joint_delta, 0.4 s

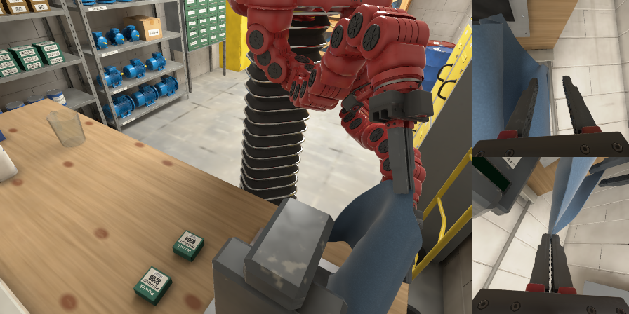R joints -39 26 28 19 11 -38 -13, 773 -167 1328, 69 -15 -71, -4 97 -24, 3. L joints 21 14 -28 14 -11 -17 -31, 804 -101 1102, 74 -50 -44, 56 83 0, 38. Torso joints 799. Camera 976 -476 1583, -77 19 -62, 22 98 2

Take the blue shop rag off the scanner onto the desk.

R500500500500499500500501 L505503502495508505503500
